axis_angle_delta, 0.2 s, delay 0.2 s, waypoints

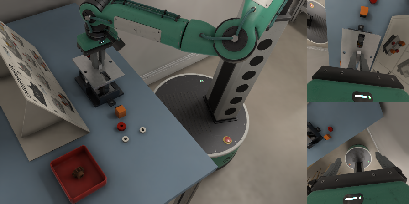R 495 -80 217, 0 0 -100, 0 -100 0, 110. L 591 220 117, 0 1 -100, 93 36 0, 12. Base. Camera 692 951 889, -24 -57 -79, -96 24 12

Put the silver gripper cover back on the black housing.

right position: 0.0 0.0 0.0; rotation: 0.56 -0.76 -0.32 0.1
left position: 0.0 0.0 -1.0; rotation: -0.02 -0.02 1.00 0.6; gripper: 0.0
base: 0.0 0.0 0.0
